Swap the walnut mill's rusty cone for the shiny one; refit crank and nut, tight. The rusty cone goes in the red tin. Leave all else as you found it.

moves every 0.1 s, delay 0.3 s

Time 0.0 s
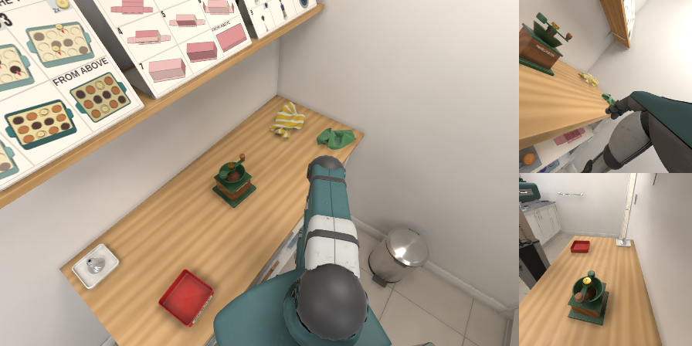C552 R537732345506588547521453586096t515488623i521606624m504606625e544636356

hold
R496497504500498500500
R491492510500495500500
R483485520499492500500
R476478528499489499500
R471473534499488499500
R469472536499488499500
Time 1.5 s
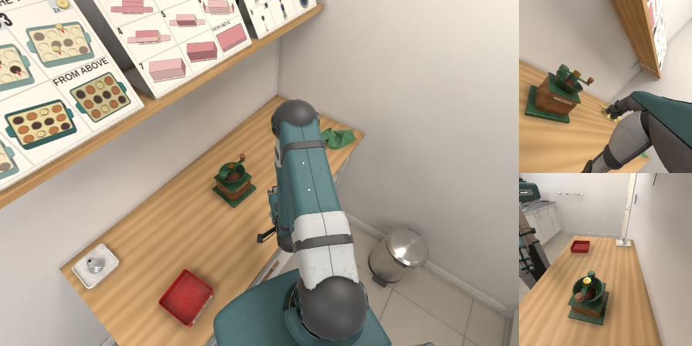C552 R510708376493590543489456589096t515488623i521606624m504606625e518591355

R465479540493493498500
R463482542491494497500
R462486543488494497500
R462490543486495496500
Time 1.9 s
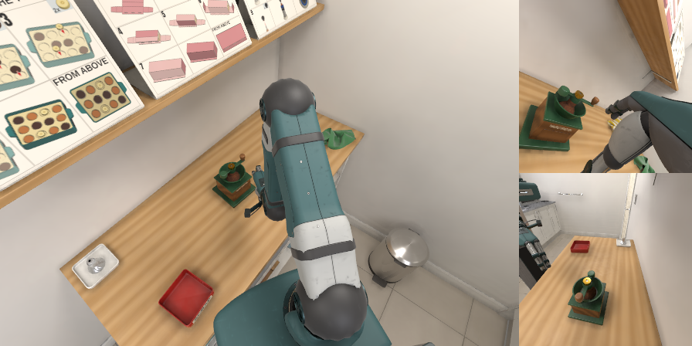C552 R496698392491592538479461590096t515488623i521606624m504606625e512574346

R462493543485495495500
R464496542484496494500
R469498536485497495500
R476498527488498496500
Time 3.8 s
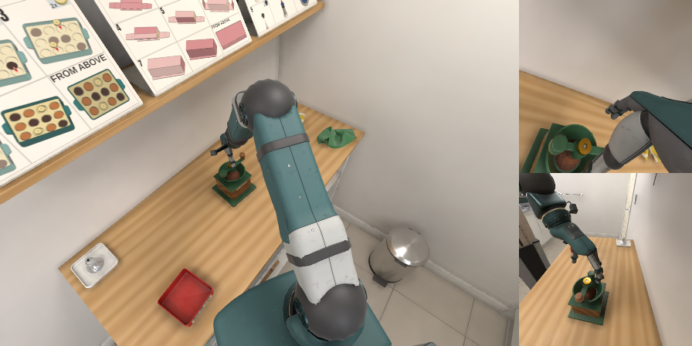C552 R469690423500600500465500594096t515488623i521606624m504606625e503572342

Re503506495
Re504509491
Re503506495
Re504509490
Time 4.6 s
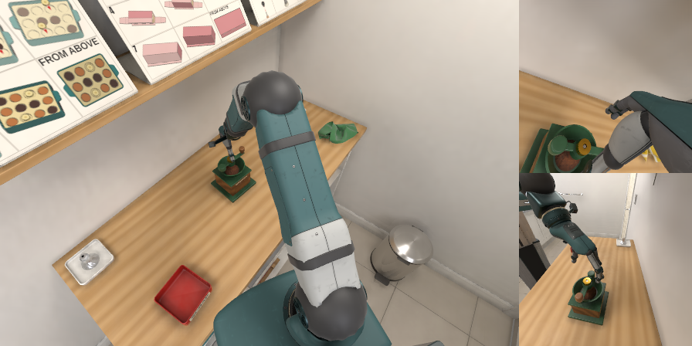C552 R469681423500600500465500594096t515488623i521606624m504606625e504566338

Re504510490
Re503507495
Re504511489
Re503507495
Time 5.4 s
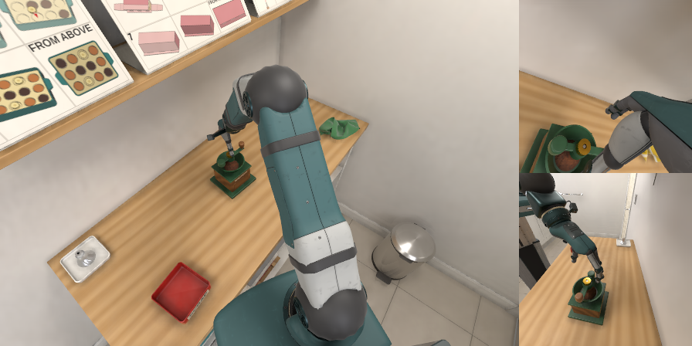C552 R469673423500600500465500594096t515488623i521606624m504606625e506562335

Re504512490
Re503511491
Re502507494
Re502509494
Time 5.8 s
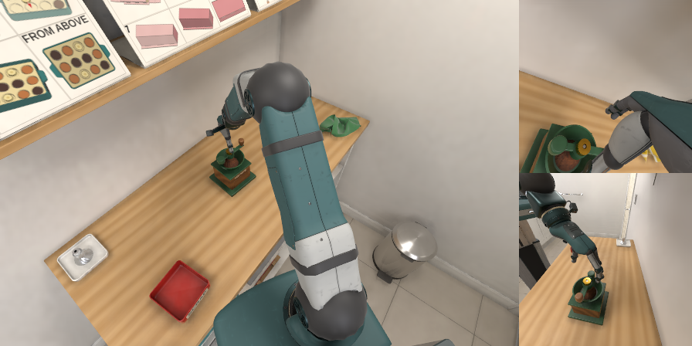C552 R469668423500600500465500594096t515488623i521606624m504606625e506560333

Re502505497
Re504513490
Re503511491
Re503508493
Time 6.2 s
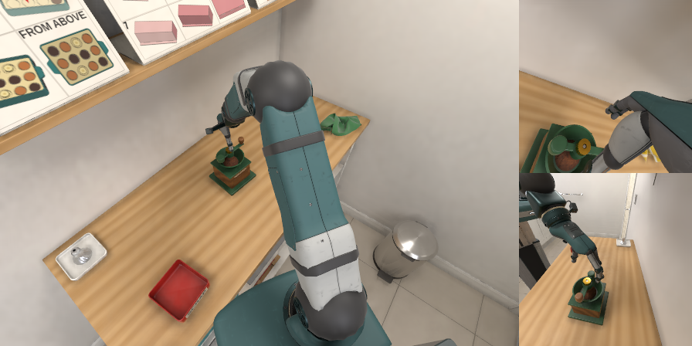C552 R469667423500600500465500594096t515488623i521606624m504606625e506559333

Re502505497
Re504514490
Re503512491
Re502504497
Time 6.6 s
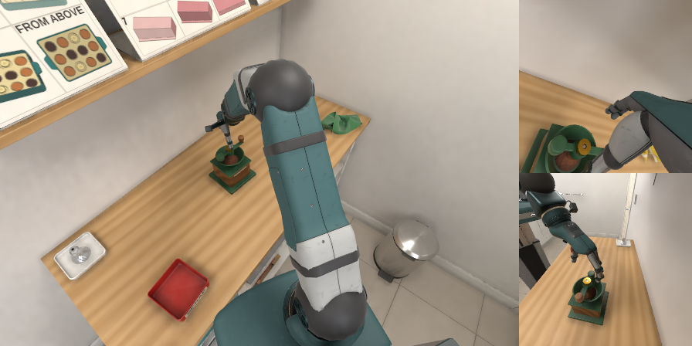C552 R469665423500600500465500594096t515488623i521606624m504606625e507558332

Re504514491
Re503508495
Re504513490
Re503512492
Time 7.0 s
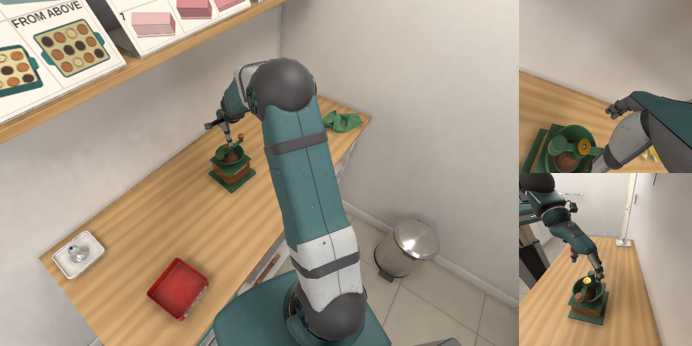C552 R469662423500600500465500594096t515488623i521606624m504606625e507557331

Re502508494
Re502506497
Re503515491
Re503509495
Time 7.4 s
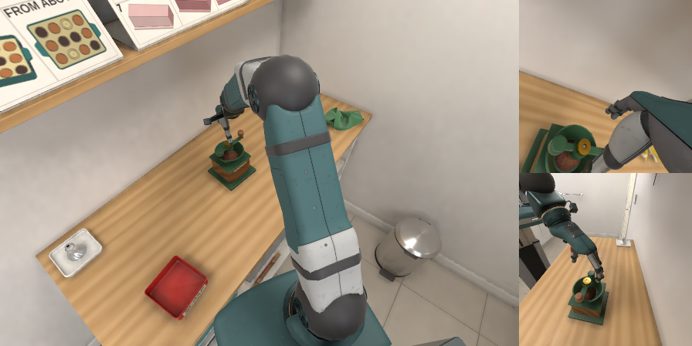C552 R469658423500600500465500594096t515488623i521606624m504606625e508555329

Re503509494
Re504513493
Re504514492
R500500500e503514492
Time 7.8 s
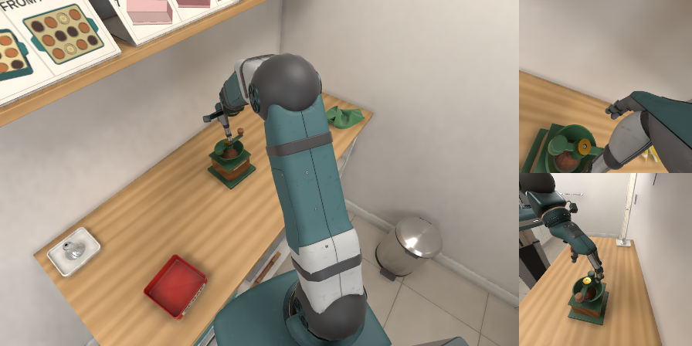C552 R469656423500600500465500594096t515488623i521606624m504606625e508555328

Re503512494
hold
Re502505498
hold
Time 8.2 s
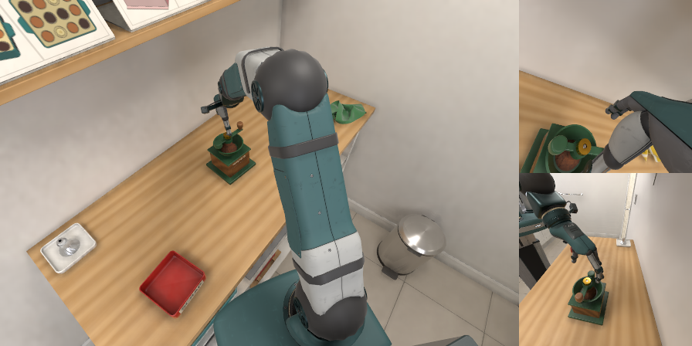C552 R469647423500600500465500594096t515488623i521606624m504606625e510551325

hold
Re501501500
hold
hold
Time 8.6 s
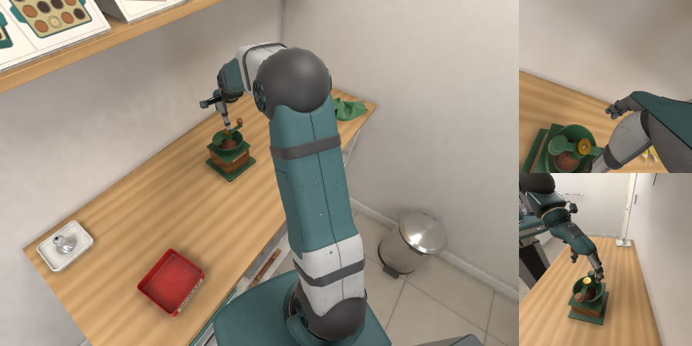C552 R469643423500600500465500594096t515488623i521606624m504606625e510550324

hold
hold
hold
Ri499500500m500490500
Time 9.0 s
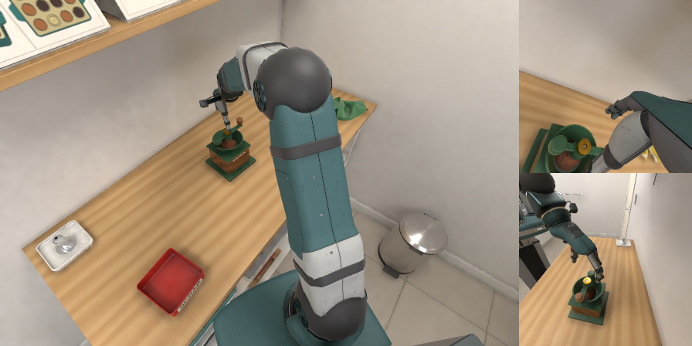C552 R469643423500600500465500594096t515488623i521606624m504606625e510550323

Ri497500500m500466493
Ri495500500m501446471
Ri495500500m502452457
Rm502474463
hold
Rm500498493
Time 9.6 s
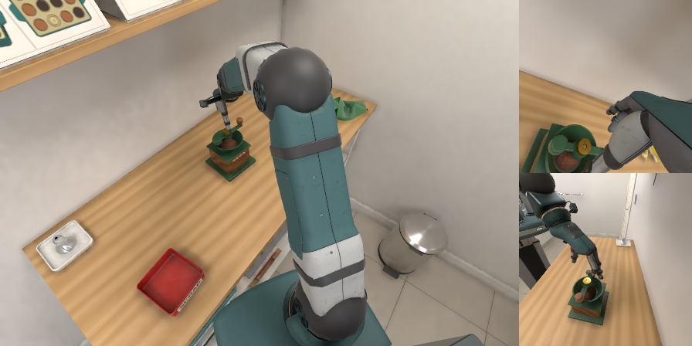C552 R469643423500600500465500594084t515488623i518605624m504569616e510550323

Rm500500495
Rm500500496
hold
hold
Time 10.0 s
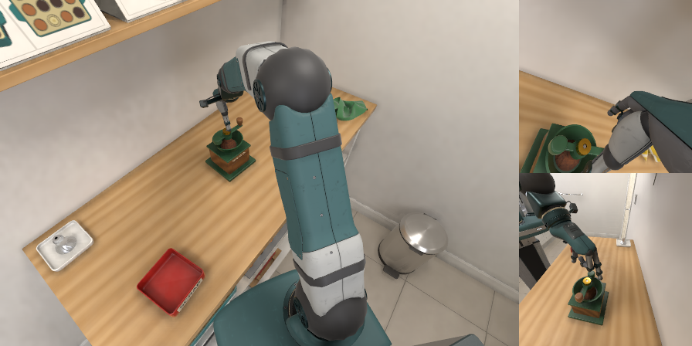C552 R469643423500600500465500594072t515488623i515605624m506543578e510550323

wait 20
R501507500t500508502i500490502
R501515500t500512502i500484502
R502521500t500512501i500484501
R502521500t500511500i500489500
R502520500t500509500i500489500
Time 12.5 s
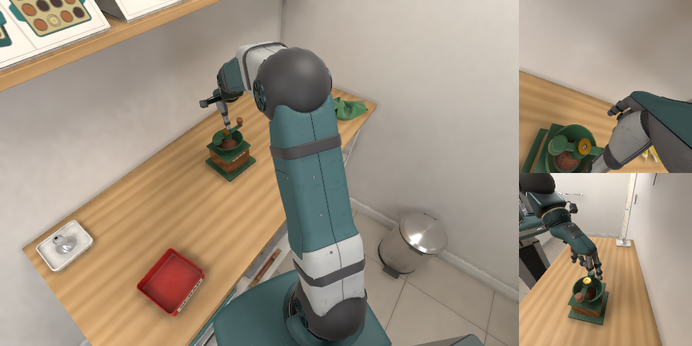C552 R469643423500600500465500594069t515489624i515603624m506543575e510550324

R501518500t500510500i500489500
R500516500t500510500i500489500
R500513500t500509500i500495500
R500507500t500509500i500496500
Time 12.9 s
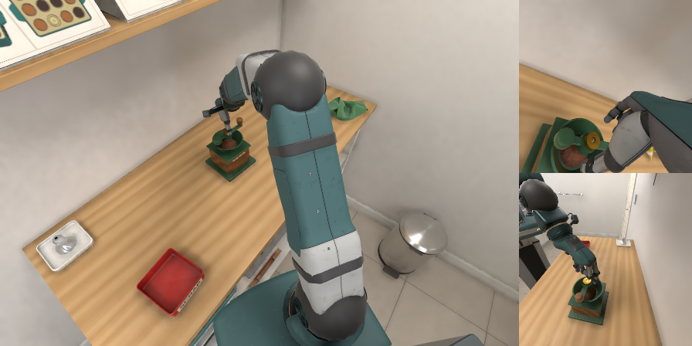C552 R470652423500600500465500594044t515505625i515584626m506543575e509553327

Rt500502499i500494499m500500499
Rt501516497i502479495m500500497
Rt500504499i500495499m500501500
Rt500509499i500494499m500500497
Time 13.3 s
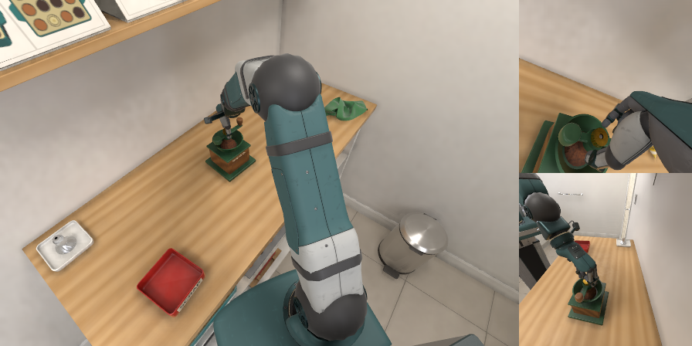C552 R470657423500600500465500594028t515516625i515575626m506543575e508555329

R501500499500500500500t500507499i501492498m500500497
hold
Rt500507498i501490497m500500497
Rm500500497
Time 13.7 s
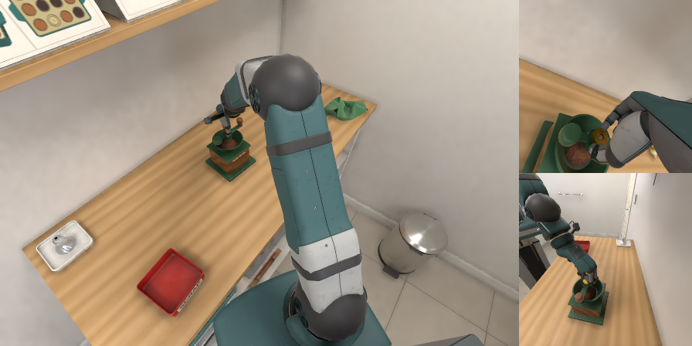C552 R470657423500600500465500594015t516525623i516566624m506543573e508555329

Rt501510498i502487497m500500497
Rm500500497
Ri502486497m500500497
Rt500510497m500500497
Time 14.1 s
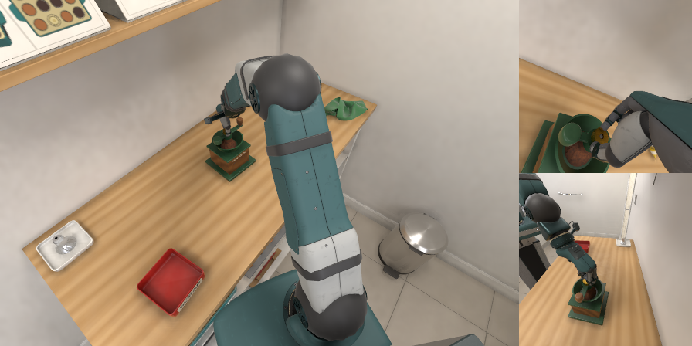C552 R470657423500600500465500594012t516528623i516566624m506543568e508555329

Rm500501498
hold
hold
hold
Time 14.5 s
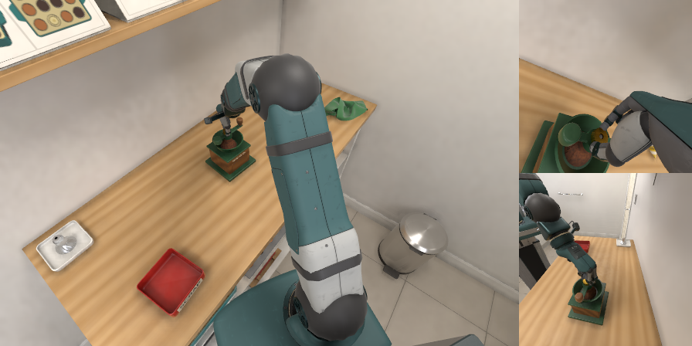C552 R470657423500600500465500594012t516528623i516565625m506544564e508555329

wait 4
Rt501508498i501492498m500500501
Rt500496500i500504500m500500502
Rt500495500i500505500m500500503
Rm500500503
Rt501498500i499501500
Rt502499500m500500502
Rt502501500i499498500
Rt501507499i500493499m500500502
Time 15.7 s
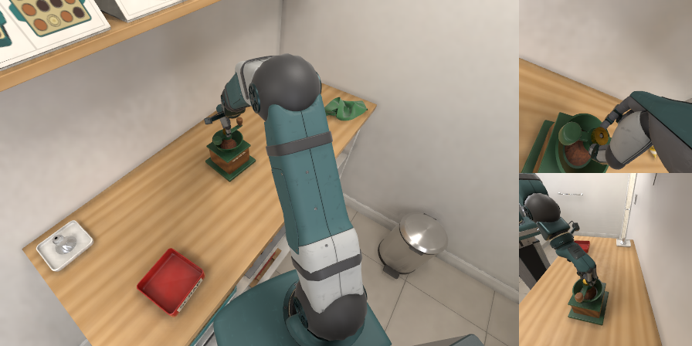C552 R470657423500600500465500594018t516524623i516570625m506544566e508555329

Rt500515497i501485497
Rt500519495i502480495
Rt496516496i503481495
Rm500500501
Rt496517495i504481494
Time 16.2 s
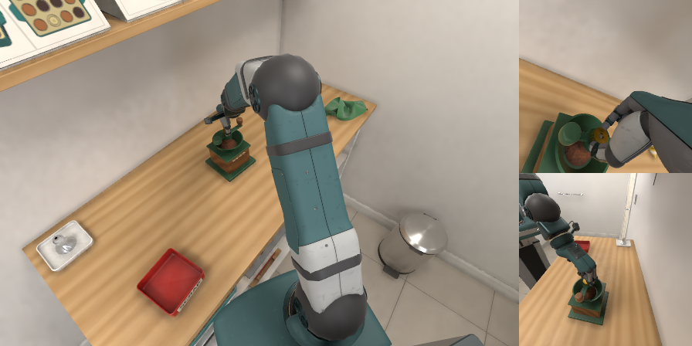C552 R470657423500600500465500594012t518528623i515566625m506544569e508555329

Rt497518495i505481494
Rt497519495
Rt498520495i503480493
Rt500520495i501480493
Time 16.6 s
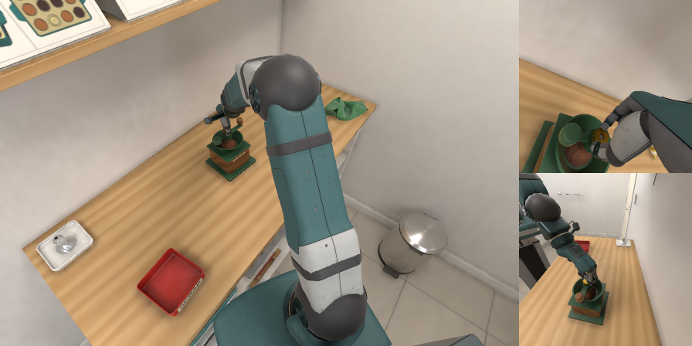C552 R470657423500600500465500594011t515529623i516565625m506544570e508555329

Rt502521496i499480494
Rt504520496i496481494
Rt496502500i502499500
Rt495499500i504502500
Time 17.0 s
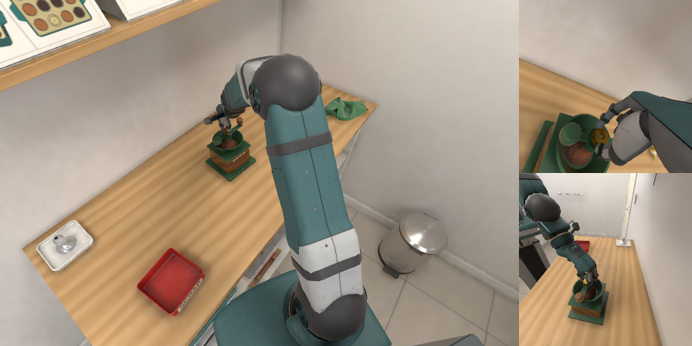C552 R470657423500600500465500594006t506532623i526562625m506544570e508555329

Rt496497500i504503500
Rt501495500i499505500
Rt509492500i492508500
Rt515492500i485508500m500500501
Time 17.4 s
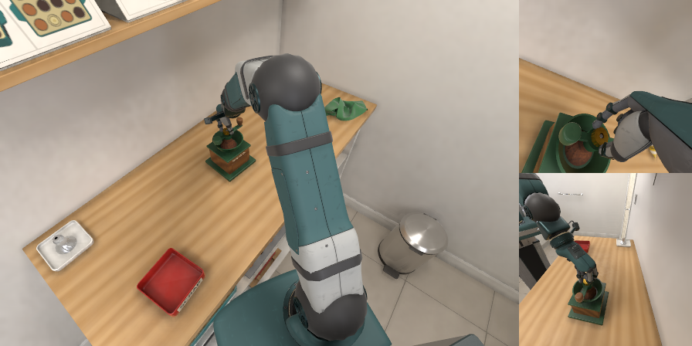C552 R470657423500600500465500594004t500533623i531560625m506544570e508555329

Rt515494500i485505500
Rt510501499i491497499
Rt505511497i498488497
Rt502518496i502481496
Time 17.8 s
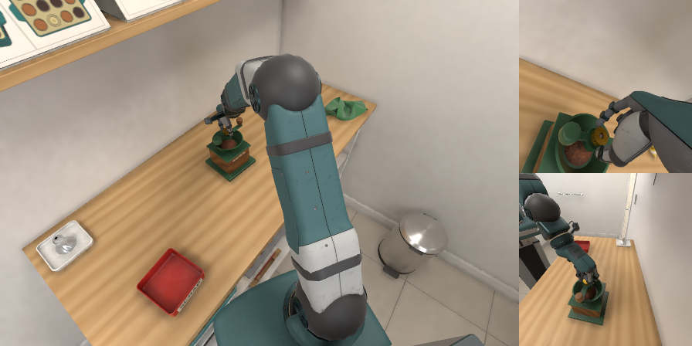C552 R470657423500600500465500594015t508526623i524568625m506544570e508555329

Rt497517496i503481495
hold
Rt496516495i503481494
Rt497517495i503481494
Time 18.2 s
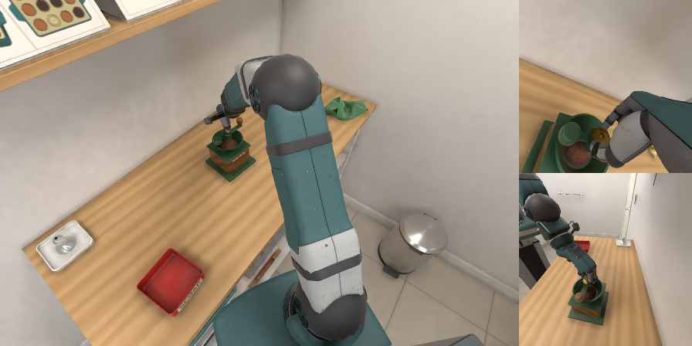C552 R470657423500600500465500594012t517528622i516566625m506544571e508555329

Rt498518495i504481493
Rt498520495i503480493
Ri502480494
Rt501521496i499480494
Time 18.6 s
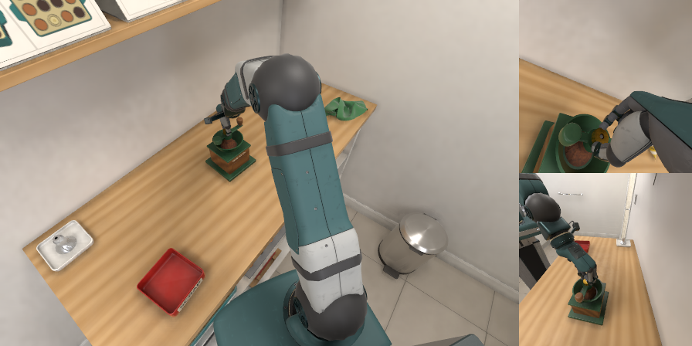C552 R470657423500600500465500594011t513529623i518565625m506544571e508555329

hold
Rt496503500i503497499
Rt495500500i504500500
Rt495499500i505502500
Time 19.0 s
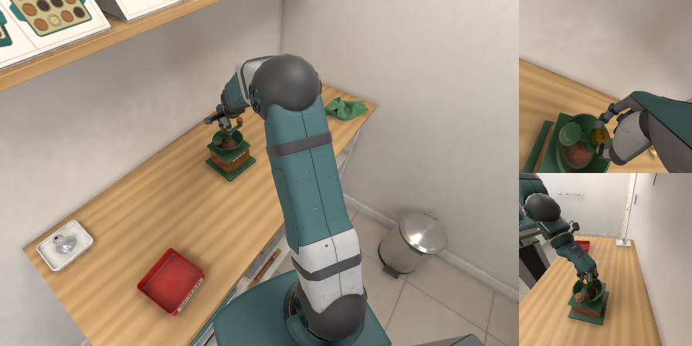C552 R470657423500600500465500594005t505532623i527561625m506544571e508555329

Rt498497500i501503500
Rt505493500i495507500
Rt513491500i488508500
Rt517493500i485506500
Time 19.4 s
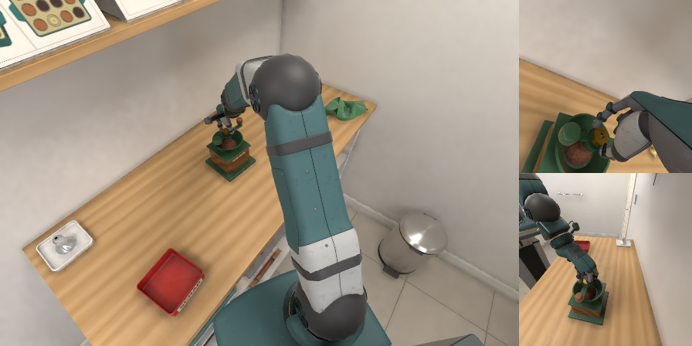C552 R470657423500600500465500594005t499533623i532560625m506544571e508555329

Rt513498499i489501499
Rt507507498i495492498
Rt502516496i500484496
Rt501519495i502481495
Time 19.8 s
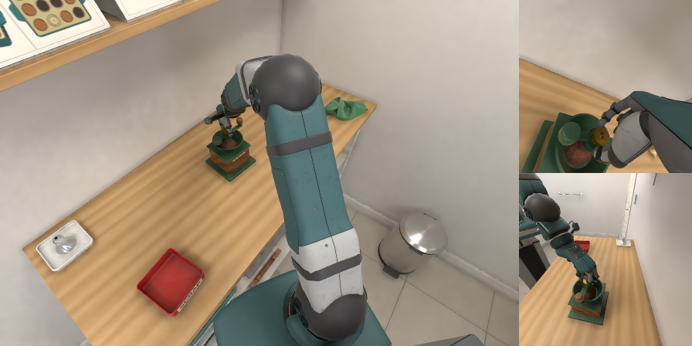C552 R470657423500600500465500594017t511525624i521569625m506544571e508555329

R500500500t497516496i503482495
Rt497516496
Rt497517495i504481494
Rt497518495i504481494
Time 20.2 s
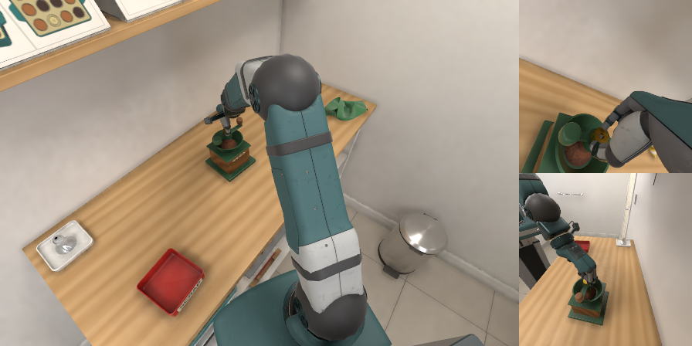C552 R470657423500600500465500594011t517529622i515566625m506544571e508555329

Rt498519495i504481494
Rt499520496i502481494
Rt501521496i500481494
Rt503521496i498481494
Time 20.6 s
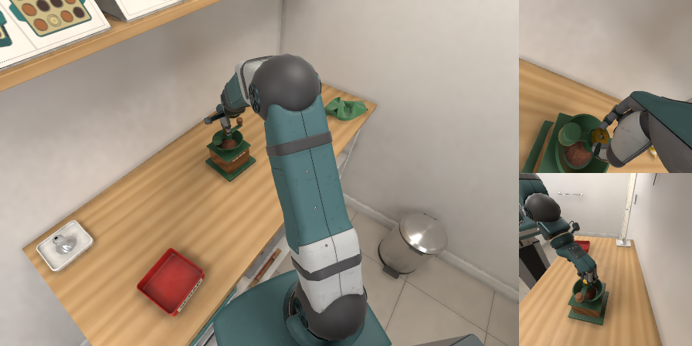C552 R470657423500600500465500594011t512529623i520565625m506544571e508555329

hold
Rt496501500i503500500
Rt495498500i504503500
Rt497497500i504504500
